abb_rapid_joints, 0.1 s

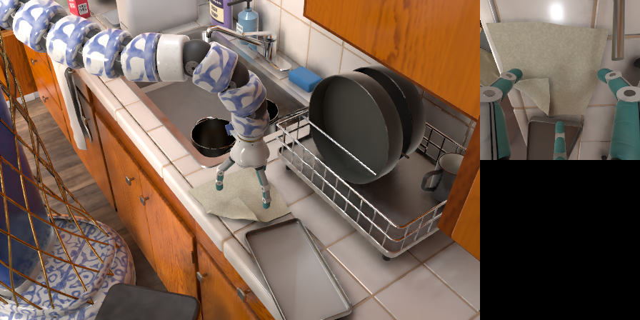R joints -42 13 28 10 41 -31 -10, 793 -179 54, 0 0 -100, 97 23 0, 128, tips 0 -72 147, 63 36 147, -63 36 147. Torso joints 870. Camera 949 -1081 964, -14 73 -67, 98 19 0
MoveAbsJ [-42.2,12.6,27.7,10.0,40.8,-31.0,-10.0], vmax, fine, tool0;
g_MoveTo 128.4;
Set_thumb [0.0,-72.2,146.8];
Set_index [62.5,35.7,146.7];
Set_middle [-62.6,36.2,146.6];
Set_torso [870.1];

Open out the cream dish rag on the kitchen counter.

MoveAbsJ [-43.2,12.4,28.1,10.0,41.2,-31.0,-7.0], vmax, fine, tool0;
g_MoveTo 119.9;
Set_thumb [0.0,-65.2,146.8];
Set_index [56.5,32.2,146.7];
Set_middle [-56.6,32.7,146.6];
